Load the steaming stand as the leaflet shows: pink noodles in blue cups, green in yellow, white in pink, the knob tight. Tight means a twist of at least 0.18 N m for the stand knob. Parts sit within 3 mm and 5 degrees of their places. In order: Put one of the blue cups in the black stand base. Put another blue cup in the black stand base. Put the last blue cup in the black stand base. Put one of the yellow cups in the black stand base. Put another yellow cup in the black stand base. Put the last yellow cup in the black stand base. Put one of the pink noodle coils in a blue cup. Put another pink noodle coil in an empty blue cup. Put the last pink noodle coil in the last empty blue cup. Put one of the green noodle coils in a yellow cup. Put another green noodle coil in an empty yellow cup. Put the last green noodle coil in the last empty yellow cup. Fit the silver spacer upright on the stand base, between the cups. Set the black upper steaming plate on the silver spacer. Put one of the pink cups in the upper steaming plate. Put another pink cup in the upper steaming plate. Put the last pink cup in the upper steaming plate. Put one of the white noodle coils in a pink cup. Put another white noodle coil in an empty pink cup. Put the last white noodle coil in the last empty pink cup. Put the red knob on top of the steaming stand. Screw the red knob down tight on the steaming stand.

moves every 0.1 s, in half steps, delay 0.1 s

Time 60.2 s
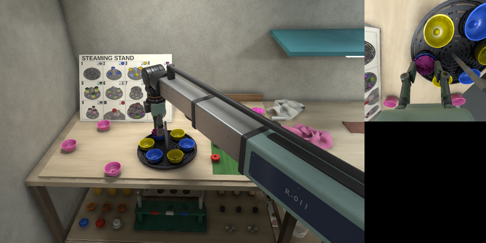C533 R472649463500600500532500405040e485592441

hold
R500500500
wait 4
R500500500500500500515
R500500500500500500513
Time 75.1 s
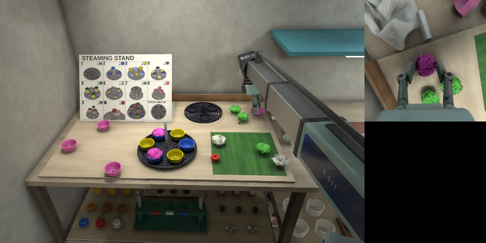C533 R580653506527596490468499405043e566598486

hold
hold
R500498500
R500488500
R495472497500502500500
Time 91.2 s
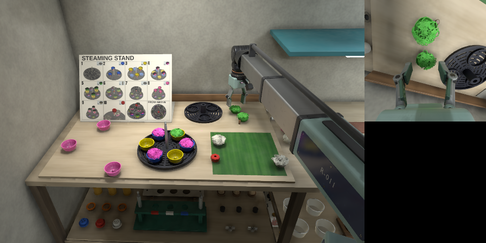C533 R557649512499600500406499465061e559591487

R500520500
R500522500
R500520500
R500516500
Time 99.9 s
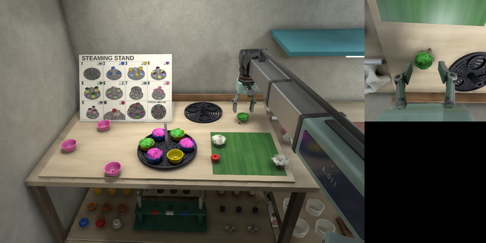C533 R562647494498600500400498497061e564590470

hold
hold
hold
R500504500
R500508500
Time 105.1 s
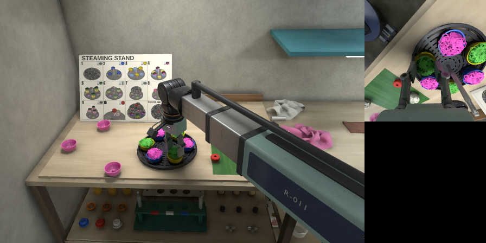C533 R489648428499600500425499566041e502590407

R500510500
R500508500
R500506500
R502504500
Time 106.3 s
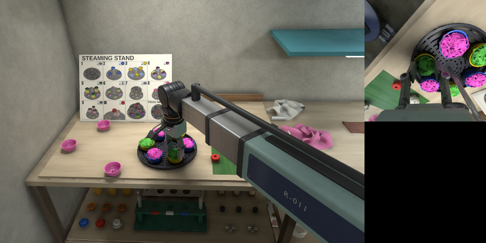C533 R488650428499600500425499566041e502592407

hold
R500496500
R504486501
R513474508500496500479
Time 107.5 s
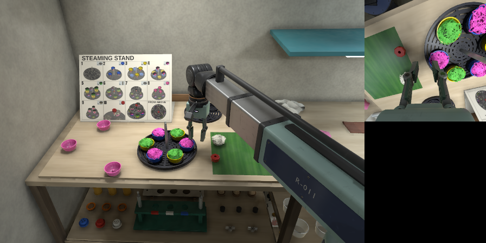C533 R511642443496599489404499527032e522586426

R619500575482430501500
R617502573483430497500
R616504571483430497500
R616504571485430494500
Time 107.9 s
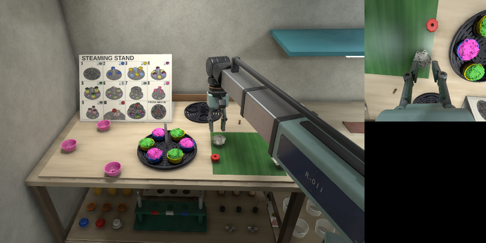C533 R531642456501598479401499487032e536587444

R617504573485430492500
R619504575484430490500
R617506577486430490500
R617508577486430488500
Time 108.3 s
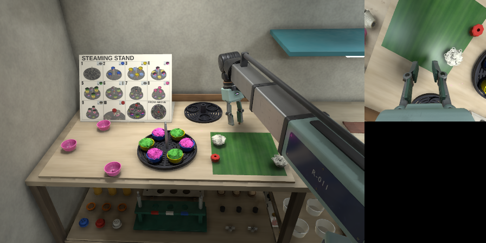C533 R550643468515595473414499449032e546589459

R617510577488428486500
R615510577489428483500
R617512575491428483500
R613514574493428483500
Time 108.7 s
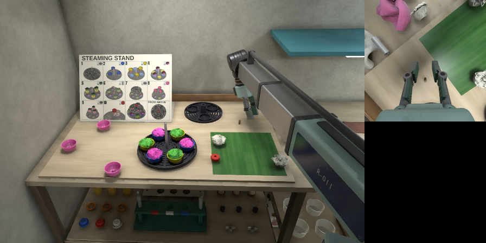C533 R570645481532591475442498419032e555592470

R606518569495428483500
R595522562497434482500
R579524552498444486500
R561528539500458488500
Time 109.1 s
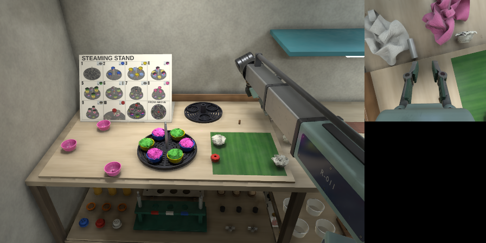C533 R588647493548587488479499402032e563597475

R538528524501474494500
R518526511
hold
R502508502
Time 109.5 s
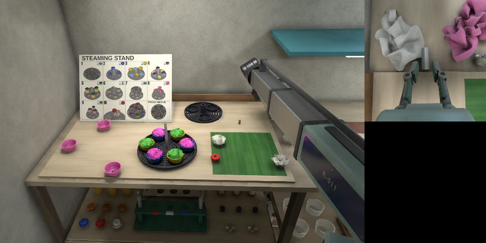C533 R597652498553584498497499400032e568602475

hold
hold
hold
R500506498
R500514498
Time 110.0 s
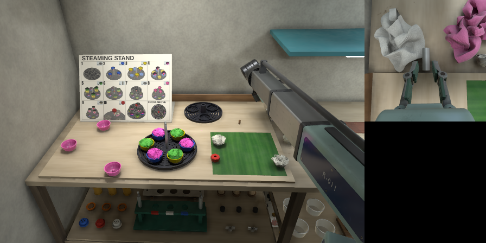C533 R597653499554584498498499400032e568603474

R499522496500502498500
R500526498
R498526498
R500524500
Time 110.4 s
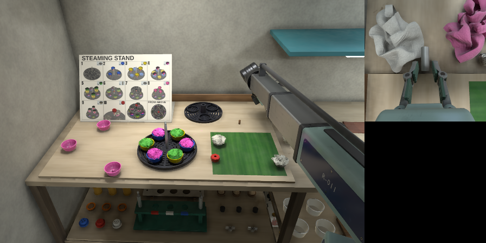C533 R597657498554584498497499400032e568606474

R500520500
R500516500
hold
R500504500
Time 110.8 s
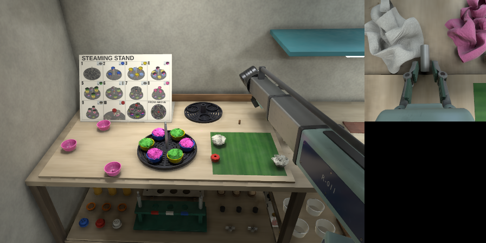C533 R597660498554584498497499400032e567609474

hold
hold
R500500500500500500478
hold
hold
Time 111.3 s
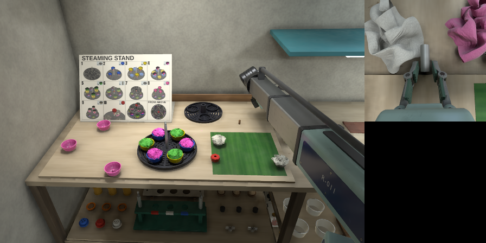C533 R597660498554584498497499400024e567609474

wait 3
R500498500
R500494500
R502486500
R500480500
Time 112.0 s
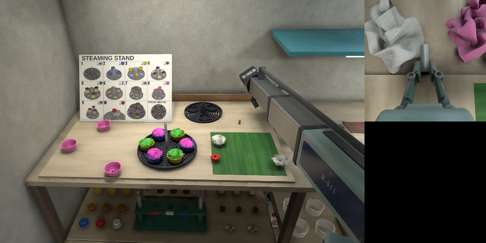C533 R597660498554584498497499400020e567609474

R500478500
R500476500
R500476502
R500478502
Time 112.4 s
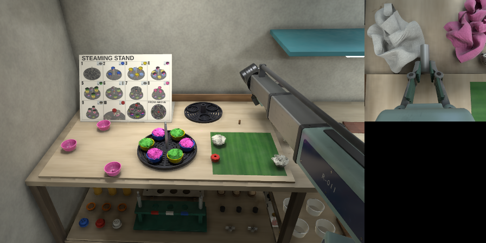C533 R597657498554584498497499400020e567606474

R500482500
R500486500
hold
R498496500
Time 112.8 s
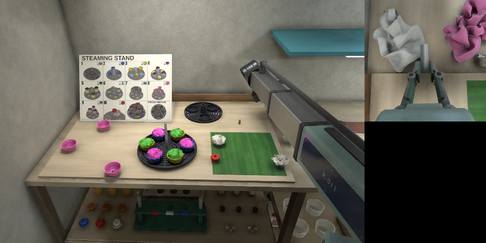C533 R597653498554584498497499400020e568603474

hold
hold
hold
R490500489
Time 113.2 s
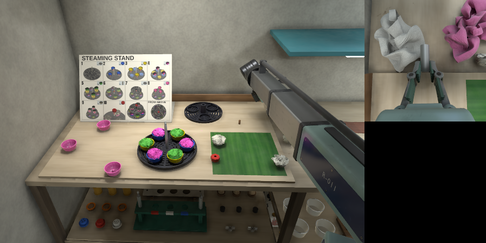C533 R597653498554584498497499400020e567603474

R476498477
R451496455
R425494437
R402496418
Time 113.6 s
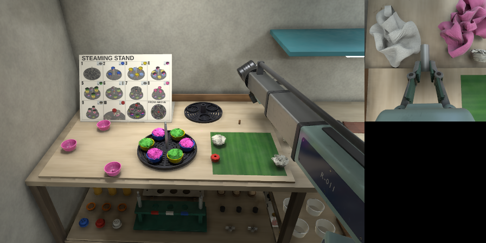C533 R592652494554584498497499400020e564603471

R388500404
R381502397
R378504393
R383504397
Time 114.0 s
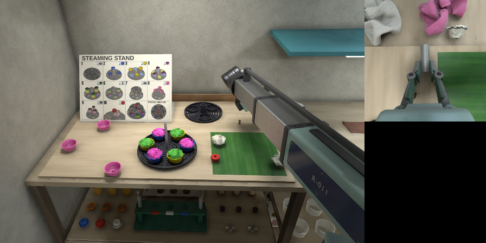C533 R573652478554584498497499400020e549602456

R390506404
R404508418
R423510433
R449512455
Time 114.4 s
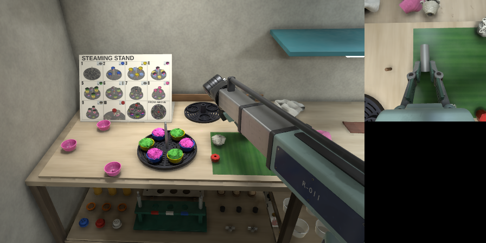C533 R555653462555584498497499400020e533603440

R469514472
R486512486
hold
hold
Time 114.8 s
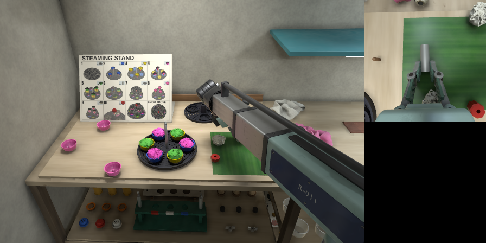C533 R550655457554584498497499400020e527605434

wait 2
R500504500
R500510500
R500512500
R500512500
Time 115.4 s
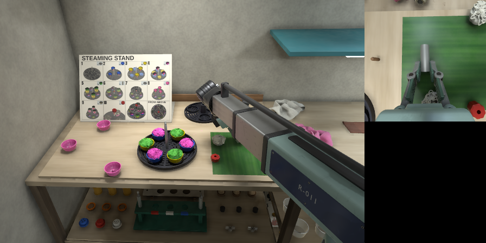C533 R550656457554584498497499400020e527605434

R500508500
R500506500
R500500500
hold
hold
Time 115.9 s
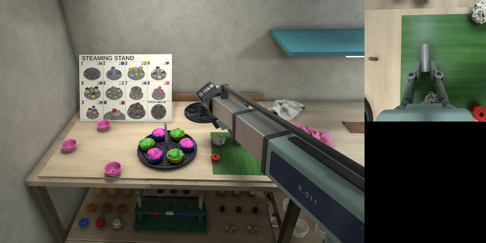C533 R550658457554584498497499400020e527607434

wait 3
R500500500500500500515
R500500500500500500513
hold
hold
R500498500500500502500
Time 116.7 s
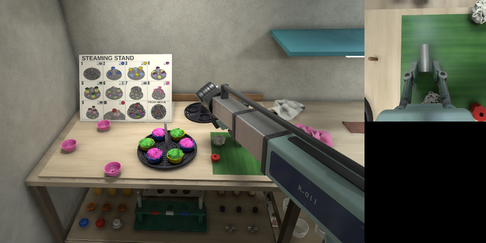C533 R550658457554584498497499400033e527607434

R502490500501500506500
R506482499500500512500
R510476498501500530500
R514476500501500548500
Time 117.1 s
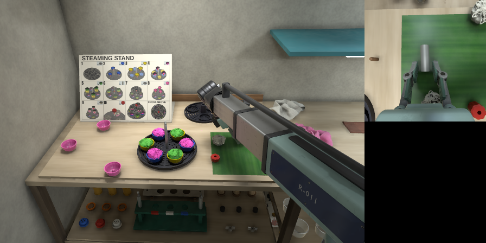C533 R550656457552585498497499400033e528605434

R520476499503500568500
R524476498503500583500
R526478498504500588500
R526478498504500590500
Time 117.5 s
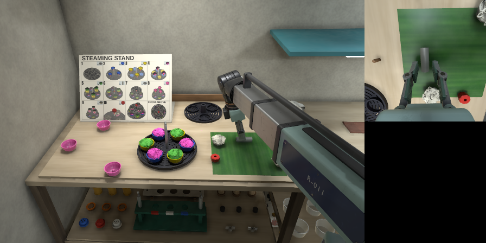C533 R553652456520598498497499400033e547595433

R522480501505500586500
R520484501504500580500
R516490500505500568500
R512498500502500554500
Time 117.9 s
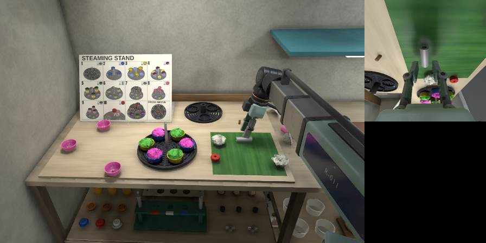C533 R557649456470595500498499400033e574594431

R508504499502500536500
R504510501501500520500
hold
hold
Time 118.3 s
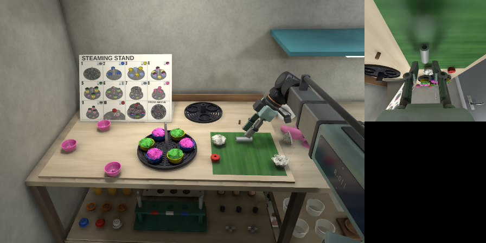C533 R559649456447585501498500400033e587599431

hold
hold
R500508500500502500500
R498514500
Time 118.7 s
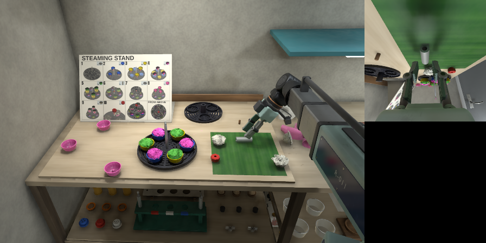C533 R559650456446584501498500400033e588600431

R498522498
R498526498
R500528498
R500526500
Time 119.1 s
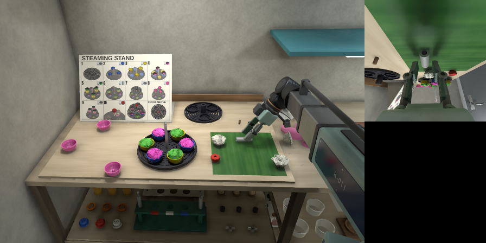C533 R559653456446584502497500400033e587602430

R500522500
R500516500
hold
R500504500
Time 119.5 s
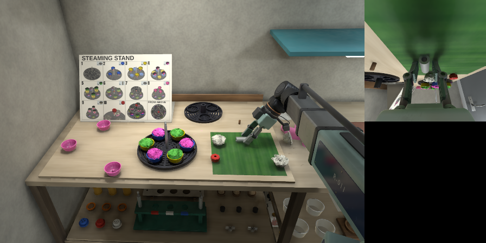C533 R559657456446584502497500400033e587606430

hold
hold
R500500500500500500477
hold
hold
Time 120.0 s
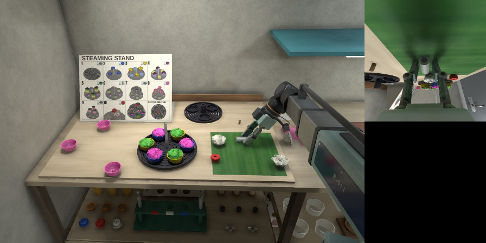C533 R559657456446584502497500400032e587606430

hold
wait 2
R498492500
R496480501
R483460497499498494500
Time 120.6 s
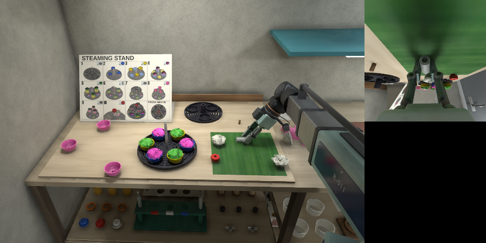C533 R559657456446584502497500400019e587606430

R460442492499494482500
R433432486499490466500
R410428484500484449500
R394428482501480441500
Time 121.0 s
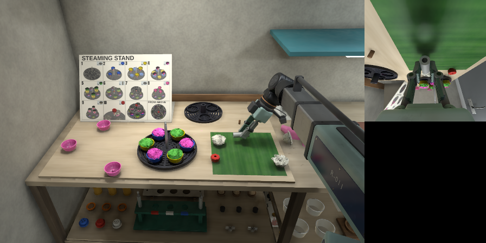C533 R553649455454589500500500400019e579597430

R386428483504478437500
R382432484506478434500
R380436482508478434500
R378438485510478436500
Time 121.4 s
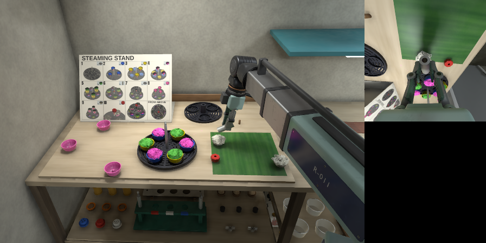C533 R535637452488599498512500401019e547581428

R378438485512478435500
R378440487514478435500
R377446487516478435500
R376448485520478434500
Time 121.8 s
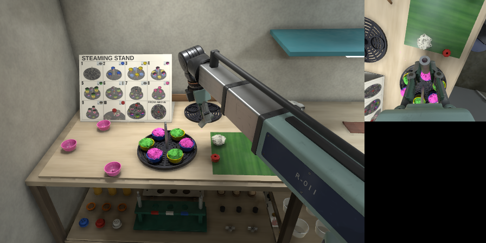C533 R514627449526596506525499403019e510574423

R376450485522478436500
R382454484525478437500
R390462485523478440500
R407476486522480448500
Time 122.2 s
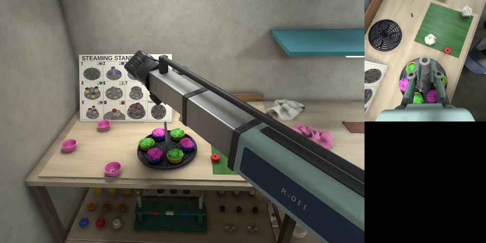C533 R493618446558578523537500407019e476575414

R425488487520484456500
R448500492516488471500
R469512495
R486516498503498493500
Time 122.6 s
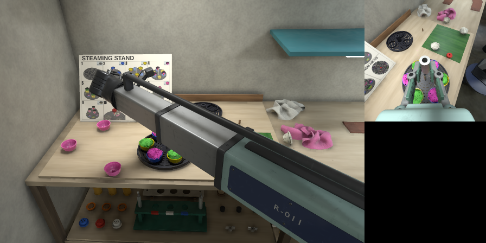C533 R479615444573557538546499411019e456583405

hold
hold
hold
hold
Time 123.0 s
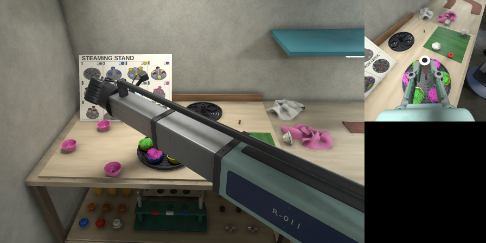C533 R477617444575554539547499412019e454586404

R500502500
R500506500
R500510500
R500512500
R500512500
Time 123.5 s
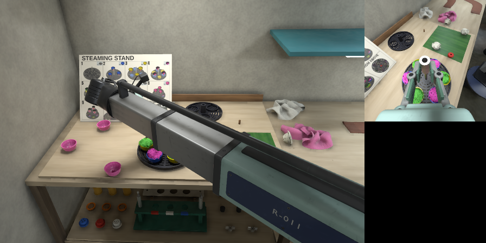C533 R478618444575554539547499412019e454587404

R500512500
R500512500
R500512500
R500512500
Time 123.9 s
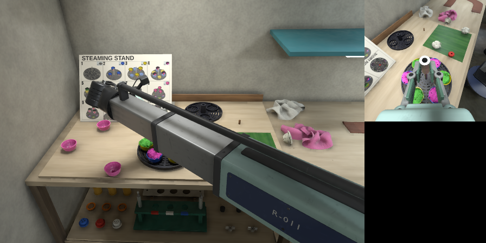C533 R478621444575554539547499412019e454589404

R500512500
R500512500
R500510500
hold
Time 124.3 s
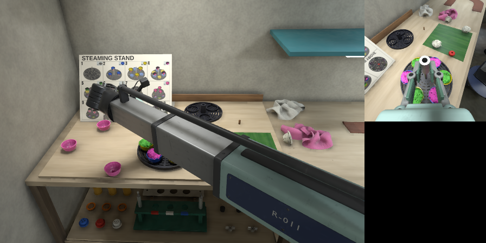C533 R478623444574554539547499412019e454591404

R500506500
hold
R500506500
R500506500
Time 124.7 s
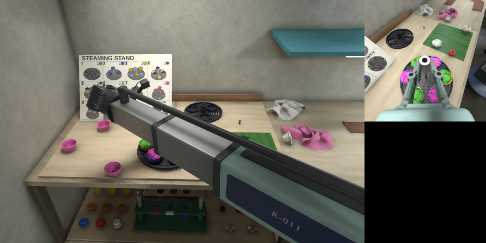C533 R478624444574554539547499412019e454592404

R500508500
R500506500
hold
hold
